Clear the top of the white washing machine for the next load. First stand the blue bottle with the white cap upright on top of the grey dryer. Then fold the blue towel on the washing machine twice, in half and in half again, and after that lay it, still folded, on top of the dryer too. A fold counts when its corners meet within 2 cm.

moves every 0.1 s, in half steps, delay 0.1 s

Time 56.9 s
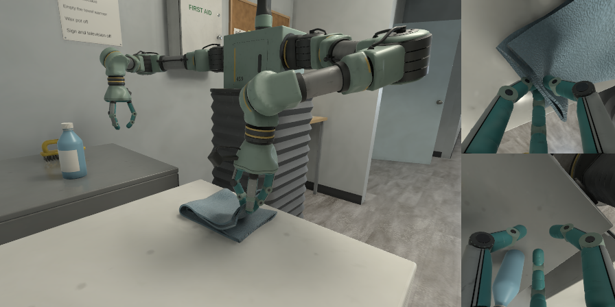C515 R392543496500600500584500446038t500473647i523513647m477513646e398481567 L511568378492600506423490563001t500515646i505499648m495499648e583490384

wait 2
Lt500473483i465519466m534518467
Lt500488492i484508485m515507486
Lt500506498i510493496m490493497
Lt500512500i519488498m481488499
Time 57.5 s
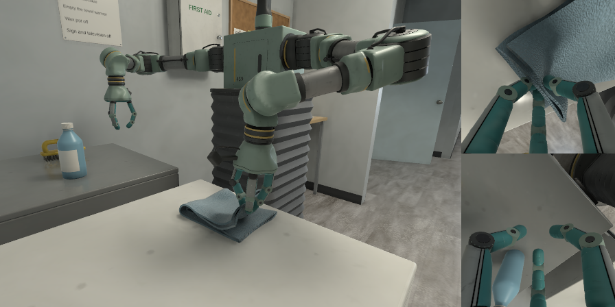C515 R392543496500600500584500446038t500473647i523513647m477513646e398481567 L511568378492600506423490563002t500516646i505497647m495498647e583490384

Lt500514501i522488499m478487500
Lt500510502
Lt500503501i507496501m493496501
Li500500501m499500501
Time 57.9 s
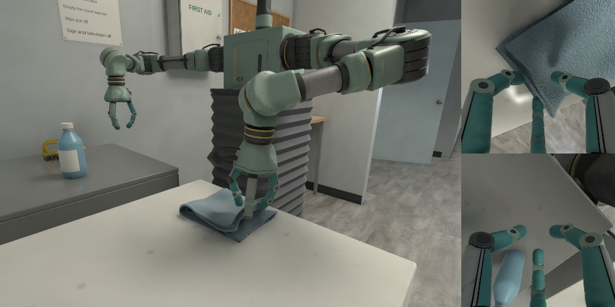C515 R392543496500600500584500446038t500473647i523513647m477513646e398481567 L511568378492600506423490563043t500529646i525485645m475485646e583490384

Lm502501501
Lt500499500
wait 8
L504498500
L508502497
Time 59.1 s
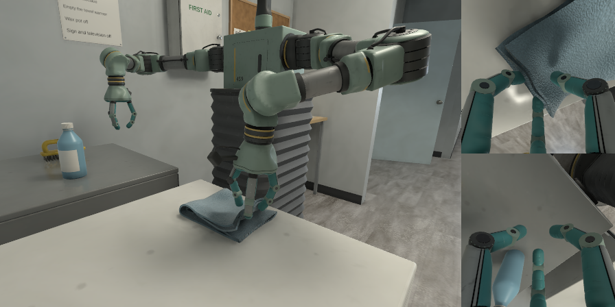C515 R392543496500600500584500446038t500473647i523513647m477513646e398481567 L511568378492600506423490563040t500528647i524486646m476486647e583490384

L513502491
L522504486
L531502478
L540502469
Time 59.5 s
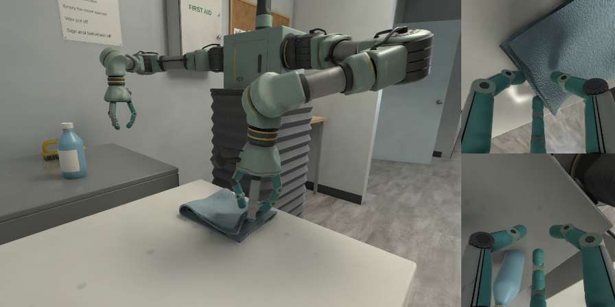C515 R392543496500600500584500446038t500473647i523513647m477513646e398481567 L512569377492600506423490563040t500528647i524486646m476486647e584490384

L543494467
L545484466
L540462467
L537438469498500497500
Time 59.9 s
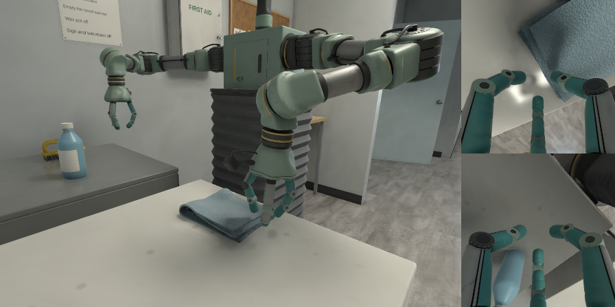C515 R392543496500600500584500446038t500473647i523513647m477513646e398481567 L520568371492600506423490563040t500528647i524486646m476486647e589489385

L530426476
L524430482498500497500
L518448488
L511468495499500498500
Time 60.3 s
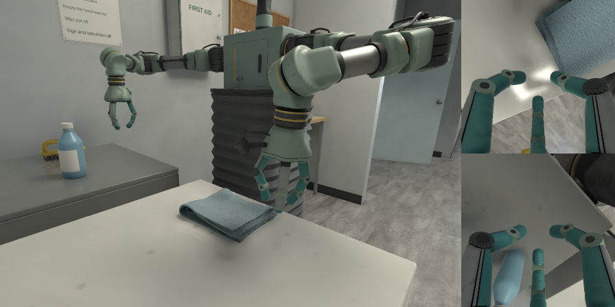C515 R392543496500600500584500446038t500473647i523513647m477513646e398481567 L524558367494600505423492563040t500528647i524486646m476486647e593484386

hold
hold
hold
hold
R517500486
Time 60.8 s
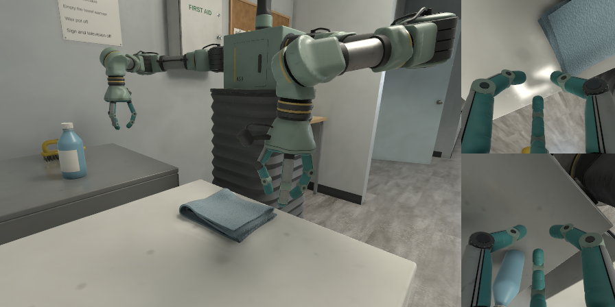C515 R392543496500600500584500446038t500473647i523513647m477513646e398481567 L525555366494600505423492563040t500528647i524486646m476486647e594483386

R536502467499502498500
R561506439499504498500
R581508419498506497500
R594510406498506497500
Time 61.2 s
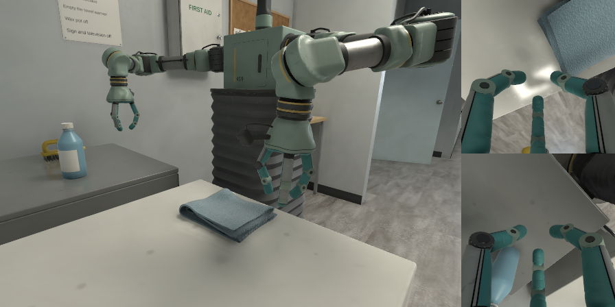C515 R396543492500600500583500445038t500473647i523513647m477513646e397482562 L525555366494600505423493564040t500528647i524486646m476486647e594483386

R600510400498506497500
R602510396496506498500
R603512398496506498500
R603514398496506498500
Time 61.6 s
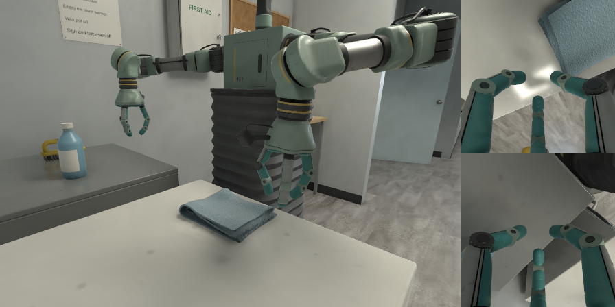C515 R413546474502600498581498442038t500473647i523513647m477513646e396486546 L525555366494600505423492564040t500528647i524486646m476486647e594483386

R601514399498506497500
R601516399498506497500
R601518399498506497500
R601518399495506496500e545524378
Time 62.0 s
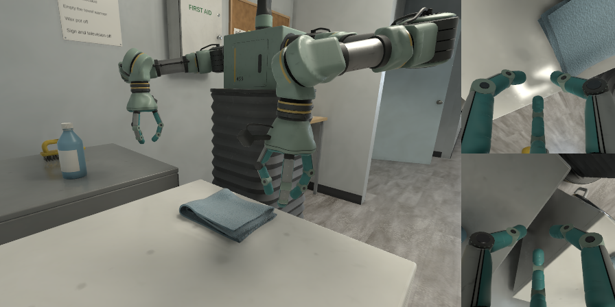C515 R430548457503600498579496439038t500473647i523513647m477513646e399491526 L525555366494600505423492563040t500528647i524486646m476486647e594483386

R601518399496506498500e553526380
R601518399496506498500e562526382
R601520399e570526383
R601522399496504498500e576524389
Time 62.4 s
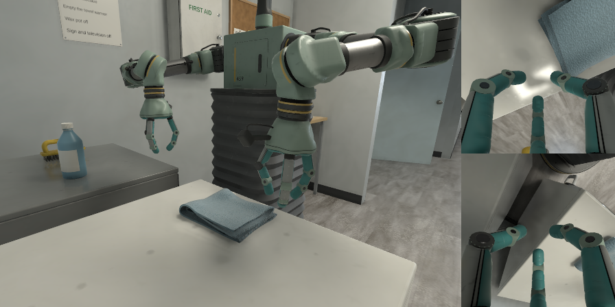C515 R446552440505600496577494436038t500473647i523513647m477513646e407495506 L525555366494600505423492563040t500528647i524486646m476486647e594482386

R600522400496504498500
R600524400496504498500
R600524400496504498500
R601524401
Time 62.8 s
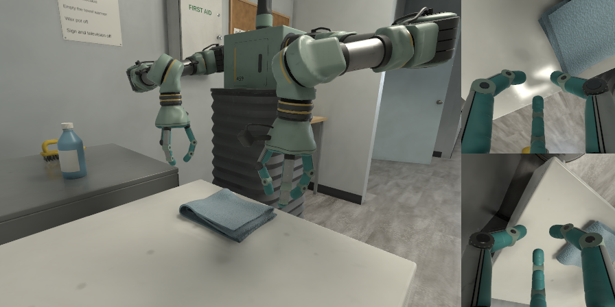C515 R463556423506600495575492435038t500473647i523513647m477513646e420498488 L525555366494600505423492563040t500528647i524486646m476486647e594482386

R599524403496504498500
R597524404496504498500
R592524410
R575520425497504499500
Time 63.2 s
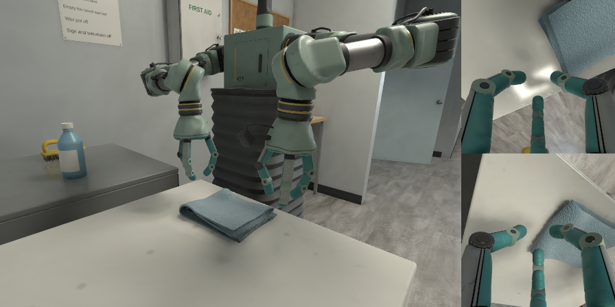C515 R479560407507600494574491433038t500473647i523513647m477513646e438501474 L525555366494600505423492563040t500528647i524486646m476486647e594482386

R558514446
R533506469 L499496503
R516502487
hold
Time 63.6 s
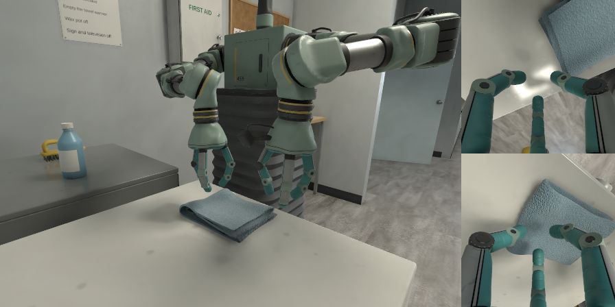C515 R488563398507600493573490432038t500473647i523513647m477513646e453501466 L526555366494600505423492563040t500528647i524486646m476486647e594482386

hold
hold
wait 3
R499496506
R497496507
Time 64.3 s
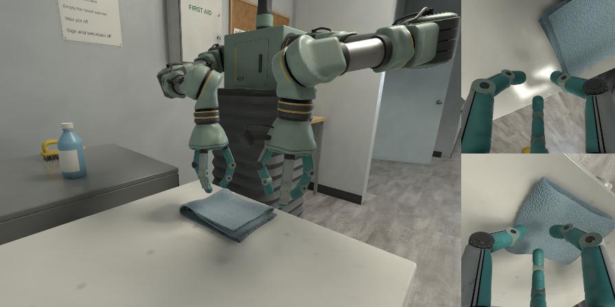C515 R488563397507599493573490432038t500473647i523513647m477513646e454501465 L525555366494600505423492563040t500528647i524486646m476486647e594482386

hold
hold
hold
hold
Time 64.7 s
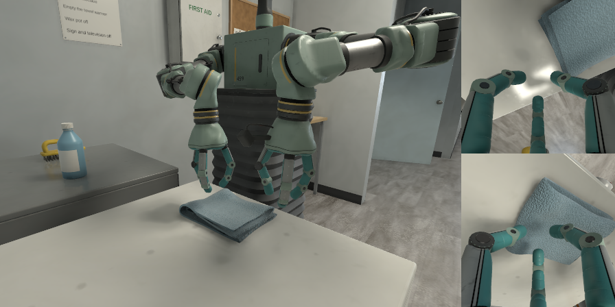C515 R488563398507599493573490432038t500473647i523513647m477513646e453501466 L525555366494600505423492563040t500528647i524486646m476486647e594482386

Rt500479500i492495501m508495501
hold
Rt500478500i492495501m508495501
Ri490494499m509495500
Ri491495499m509495499
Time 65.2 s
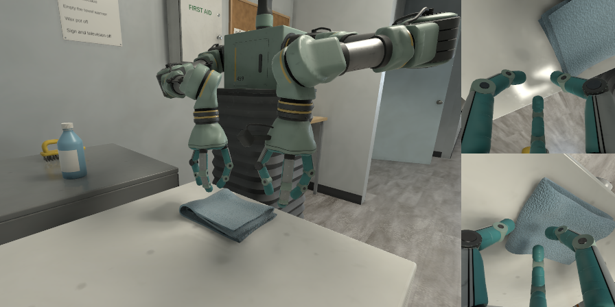C515 R488563397507599493573490432041t500453647i516509648m484509648e453501466 L525555366494600505423492563040t500528647i524486646m476486647e594482386

hold
hold
Ri498499499
hold
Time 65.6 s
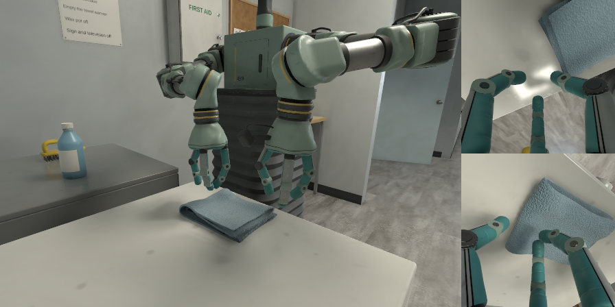C515 R488563397507599493573490432031t500448647i508504647m492505647e453501466 L525555366494600505423492564040t500528647i524486646m476486647e594482386

hold
R499506506
R497516507
R497528507
R497534507
R500532504
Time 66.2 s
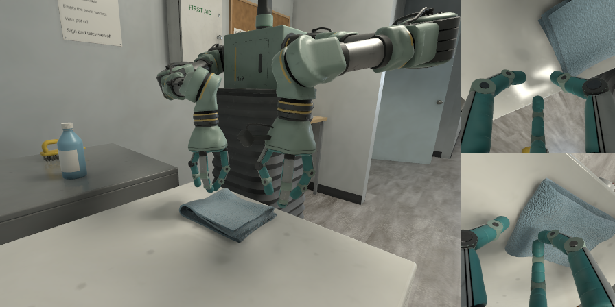C515 R488566398507599493573490432031t500448647i507504647m492505647e453503466 L525555366494600505423492563040t500528647i524486646m476486647e594482386

R503526501
R508518497
R510512493
R512508492
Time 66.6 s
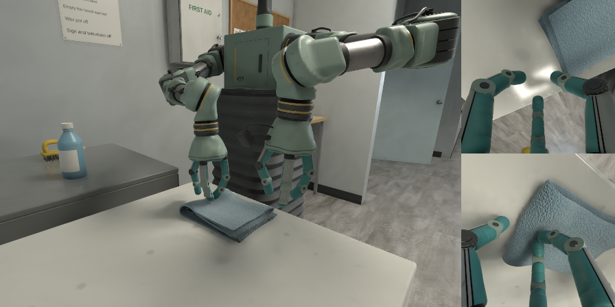C515 R488571398507599493573490432031t500448647i507504647m492505647e455506466 L525555366494600505423492564040t500528647i524486646m476486647e594482386

R513506491
R511508495
R506508498
hold
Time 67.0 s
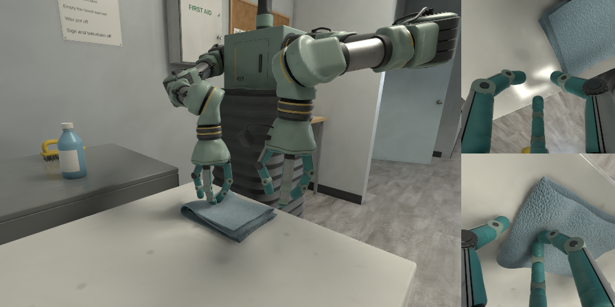C515 R490572396507599493573490432030t500448647i507504647m492504647e459506465 L525555366494600505423492563040t500528647i524486646m476486647e594482386

hold
R500502504
hold
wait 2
R484500520 L505490504499498498500
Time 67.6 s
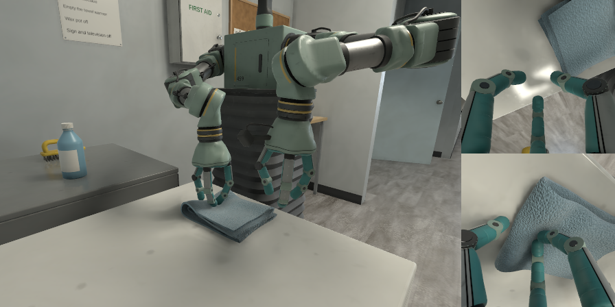C515 R490573395507599493573490432030t500448647i507503646m493503646e459506465 L525555366494600505423492563040t500528647i524486646m476486647e594482386

R466500536 L510480505497494499500
R445500555 L516472506496492498500
R430500569 L520466509496492498500
R425500575m500499500 L522464508498490497500
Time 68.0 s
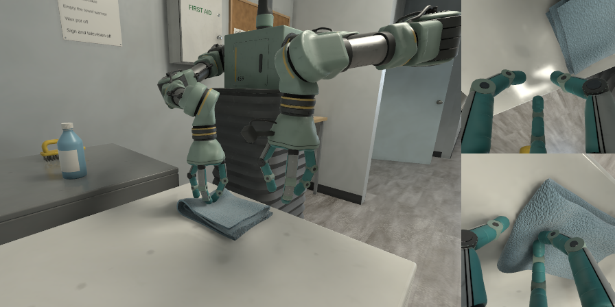C515 R485573400507599492573490432031t500448647i507505647m493505647e453507468 L527553366495600504421494561040t500528647i524486646m476486647e595481387

R422500579 L523462509498490497500
R424500578502500499500 L523462509498490497500
R423500576 L524462508498490497500
R426500574498500497500 L522466508498490497500
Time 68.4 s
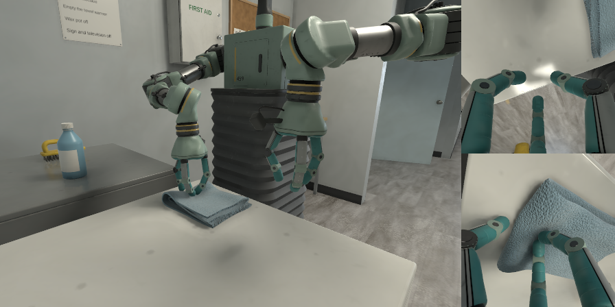C515 R473573412507599492573489432031t500448647i507505647m493505647e437509477 L531547367496600502418496557040t500528647i524486646m476486647e599479388

R430502569493500493500 L520468506499492498500
R437502565484500482500 L519470507499492498500
R443502559475500473500 L516472506499494498500
R447504554469500467500 L514474507499494498500
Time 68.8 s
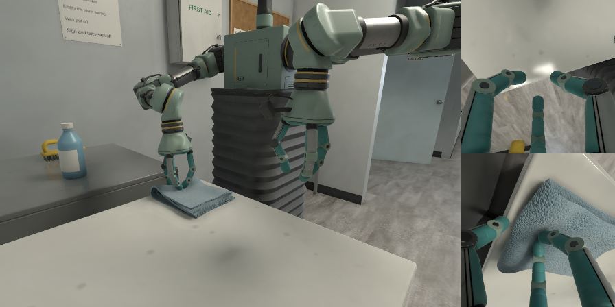C515 R463573421513598487572481433031t500448647i507505647m493505647e425511490 L534543368497600501415497553040t500528647i524486646m476486647e602477389

R452504548467500464500 L514474507499494498500
R462504537467500464500 L513478506
R474504526466502465500 L510482505499496498500
R485506517466502465500 L507486503499496498500
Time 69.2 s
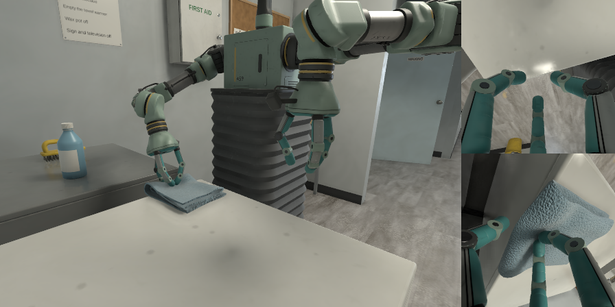C515 R456574427532590471566456439031t500448647i507505647m493506647e416520510 L536539368498600501414498550040t500528647i524486646m476486647e604476390

R489506512464502463500 L507488503
R492506510464500463500 L507488503499496498500
R492506510464500463500 L506488506
R494506509464500463500 L506486506499498498500
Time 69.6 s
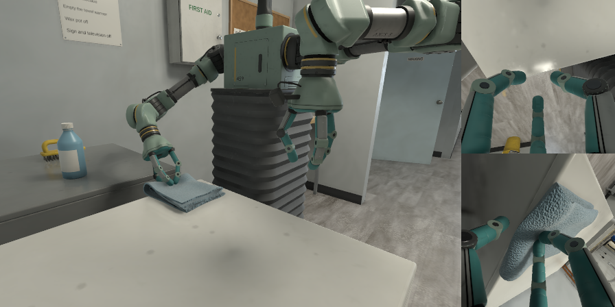C515 R456574428547577457556436448031t500448647i507505647m493506647e417530524 L537538368499600500413499549040t500528647i524486646m476486647e605475390

R493506507464500463500 L506486506499498498500
R494506506467502467500 L508486505
R496506505470502469500 L507488503499496498500
R498504504480502480500
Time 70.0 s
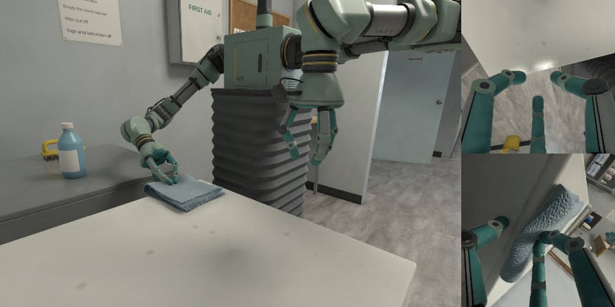C515 R455575428562554443540416463031t500448647i507505647m492505647e421538532 L539536369500600500412500548040t500528647i524486646m476486647e606475391

R498502504488500489500 L502494503
L500496504500500500500
hold
hold
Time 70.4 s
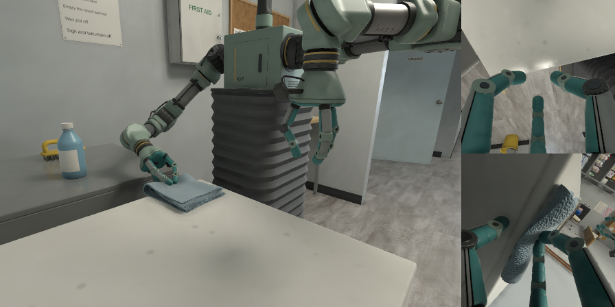C515 R455575428565546440534411469031t500448647i507505647m493505647e424542534 L539535369500600500412500547040t500528647i524486646m476486647e606475391

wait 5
Rt500505500i496497500m504496500 L498496504
hold
Ri495496500m505496500
R499498503t500505500i494496499m506495499
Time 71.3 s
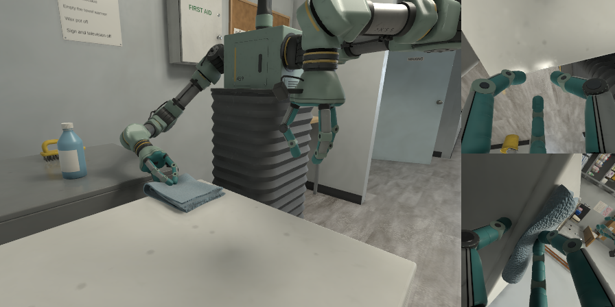C515 R455575428565546439534411469027t500452647i506505648m494504648e424542534 L539535369500600500412500547040t500528647i524486646m476486647e606475391

Rt500505499i494496498
Rt500505500i494496498
Rt500505500
Rt500505500
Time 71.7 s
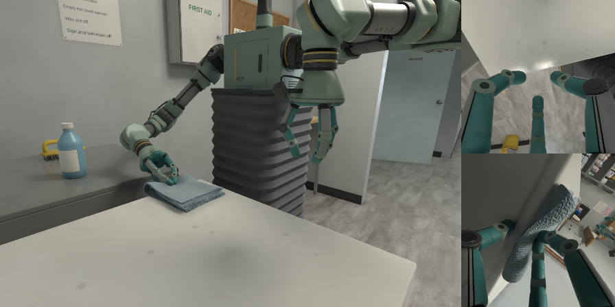C515 R455575429565546439533411469021t500457647i506503649m495503649e424542534 L539535369500600500412500547040t500528647i524486646m476486647e606475391

Rt500505500
Rt500505500
Rt500505500
Rt500505500
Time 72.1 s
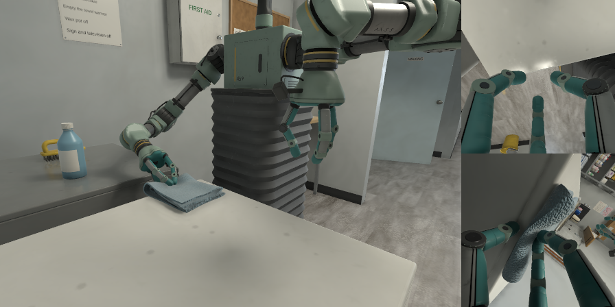C515 R455575429565546439533411469018t500462647i506503649m495503649e424542534 L539535369500600500412500547040t500528647i524486646m476486647e606475391

Rt500505500
Rt500505500
Rt500505500
Rt500505500
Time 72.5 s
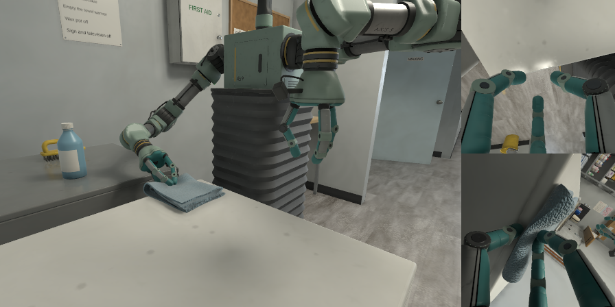C515 R455575429565546439533411469013t500469647i506503649m495503649e424542534 L539535369500600500412500547040t500528647i524486646m476486647e606475391

Rt500505500
Rt500506500
Rt500507499
Rt500507499
Rt500508499
hold
Rt500509499
Rt500509498
Rt500510498
Rt500511498
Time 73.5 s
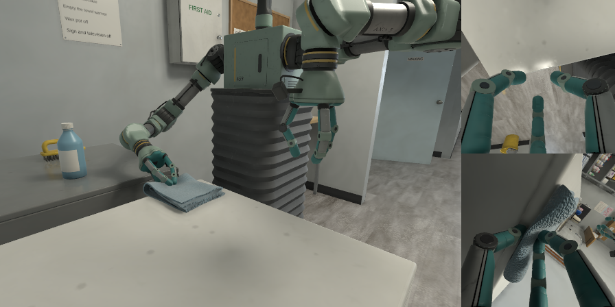C515 R454575429565546440534411468012t500474649i506505650m494505650e424542534 L539535369500600500412500547040t500528647i524486646m476486647e606475391

hold
Rt500511497
R506496498t500513494i486490491m514490491
Rt500525488i472482478m527482478
Rt500534480i462476462m538476462
Rt500536479i460475458m540475458
Rt500534480
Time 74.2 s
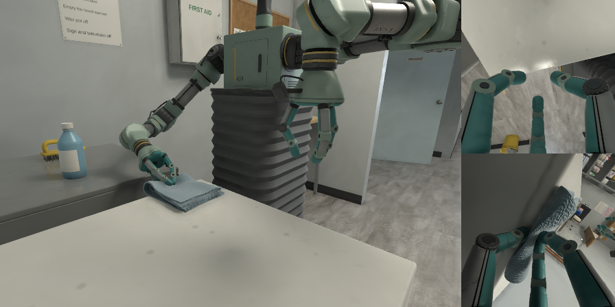C515 R454575429565546440534411469007t500479647i505504649m495504649e424541535 L539535369500600500412500547040t500528647i524486646m476486647e606475391

R506498498
R504498500
R504498502
R502500503 L501498502
R500500504
R500500504
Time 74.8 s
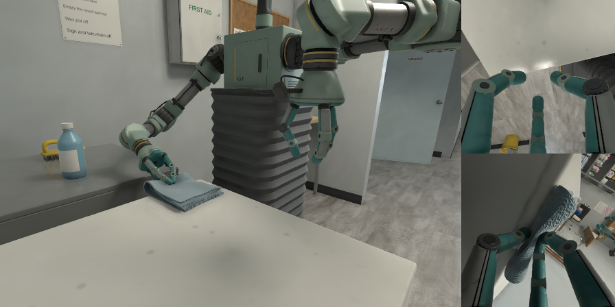C515 R454575429565546439534411469006t500480646i505504649m495504649e424541535 L539535369500600500412500547040t500528647i524486646m476486647e606475391

hold
R499498506
hold
R499498506
R497496507
R497494507
